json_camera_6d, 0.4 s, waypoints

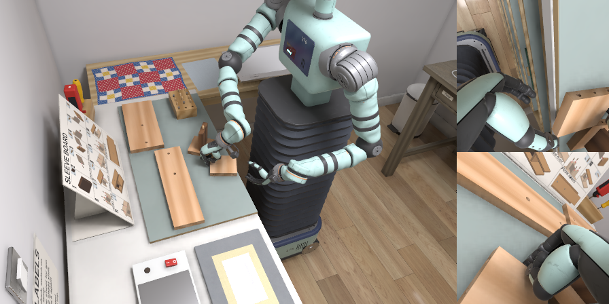R -74 45 1343, -5 71 70, -99 -10 4, 0, tips 17 37 67, 14 40 105, 5 36 62. L 79 68 1335, -82 -42 38, 4 -71 -70, 61, tips 13 -2 104, 17 -76 106, 3 -76 105. Base. Camera 1867, 5 -71 -70
{"right": {"position": [-0.074, 0.045, 1.343], "rotation": [-0.097, 0.697, -0.711, -0.994, -0.102, 0.036], "gripper": 0.000, "thumb": [0.017, 0.037, 0.067], "index": [0.014, 0.040, 0.105], "middle": [0.005, 0.036, 0.062]}, "left": {"position": [0.079, 0.068, 1.335], "rotation": [-0.565, 0.564, -0.602, 0.042, -0.709, -0.704], "gripper": 0.061, "thumb": [0.013, -0.002, 0.104], "index": [0.017, -0.076, 0.106], "middle": [0.003, -0.076, 0.105]}, "base": [0.000, 0.000, 0.000]}

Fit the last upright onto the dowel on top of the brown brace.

{"right": {"position": [-0.069, 0.044, 1.343], "rotation": [-0.097, 0.697, -0.711, -0.994, -0.102, 0.035], "gripper": 0.000, "thumb": [0.017, 0.037, 0.067], "index": [0.015, 0.039, 0.104], "middle": [0.005, 0.037, 0.062]}, "left": {"position": [0.075, 0.067, 1.338], "rotation": [-0.553, 0.572, -0.606, 0.041, -0.708, -0.705], "gripper": 0.061, "thumb": [0.013, -0.002, 0.104], "index": [0.017, -0.077, 0.106], "middle": [0.003, -0.076, 0.105]}, "base": [0.000, 0.000, 0.000]}
